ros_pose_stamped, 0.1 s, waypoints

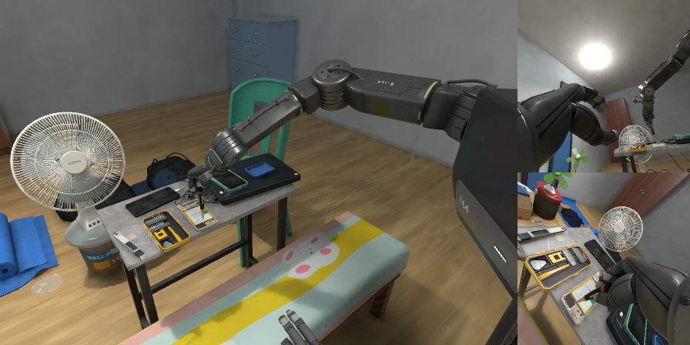R 668 -291 107, 3 -4 -100, 89 -45 5, 6, tips 12 30 104, 19 48 105, 5 49 104, -9 36 47, -18 35 42. L 399 81 110, 54 -82 -19, -42 -7 -90, 40, tips 13 -13 104, 20 -66 105, 5 -66 105, -9 -34 56, -18 -33 50. Camera 416 414 602, 11 -86 -50, -99 -13 0
right_pose: {position: {x: 0.6676, y: -0.2914, z: 0.1067}, orientation: {x: 0.852, y: 0.524, z: 0.004, w: 0.025}}
right_gripper: {position: 0.0060}
right_thumb: {thumb_x: 0.0125, thumb_y: 0.0300, thumb_z: 0.1043}
right_index: {index_x: 0.0194, index_y: 0.0483, index_z: 0.1049}
right_middle: {middle_x: 0.0050, middle_y: 0.0490, middle_z: 0.1043}
right_ring: {ring_x: -0.0088, ring_y: 0.0363, ring_z: 0.0470}
right_little: {little_x: -0.0184, little_y: 0.0352, little_z: 0.0424}
left_pose: {position: {x: 0.3989, y: 0.0809, z: 0.1102}, orientation: {x: -0.367, y: 0.680, z: -0.632, w: 0.059}}
left_gripper: {position: 0.0404}
left_thumb: {thumb_x: 0.0126, thumb_y: -0.0129, thumb_z: 0.1045}
left_index: {index_x: 0.0200, index_y: -0.0661, index_z: 0.1050}
left_middle: {middle_x: 0.0050, middle_y: -0.0657, middle_z: 0.1054}
left_ring: {ring_x: -0.0085, ring_y: -0.0336, ring_z: 0.0556}
left_little: {little_x: -0.0181, little_y: -0.0330, little_z: 0.0500}

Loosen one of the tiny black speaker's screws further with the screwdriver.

right_pose: {position: {x: 0.6682, y: -0.2898, z: 0.1060}, orientation: {x: 0.968, y: 0.248, z: -0.004, w: 0.030}}
right_gripper: {position: 0.0000}
right_thumb: {thumb_x: 0.0144, thumb_y: 0.0471, thumb_z: 0.0980}
right_index: {index_x: 0.0178, index_y: 0.0386, index_z: 0.1005}
right_middle: {middle_x: 0.0048, middle_y: 0.0413, middle_z: 0.1003}
right_ring: {ring_x: -0.0081, ring_y: 0.0348, ring_z: 0.0475}
right_little: {little_x: -0.0181, little_y: 0.0352, little_z: 0.0424}
left_pose: {position: {x: 0.3988, y: 0.0814, z: 0.1101}, orientation: {x: -0.367, y: 0.681, z: -0.631, w: 0.060}}
left_gripper: {position: 0.0403}
left_thumb: {thumb_x: 0.0127, thumb_y: -0.0129, thumb_z: 0.1045}
left_index: {index_x: 0.0200, index_y: -0.0664, index_z: 0.1055}
left_middle: {middle_x: 0.0050, middle_y: -0.0658, middle_z: 0.1055}
left_ring: {ring_x: -0.0086, ring_y: -0.0340, ring_z: 0.0550}
left_little: {little_x: -0.0179, little_y: -0.0330, little_z: 0.0500}
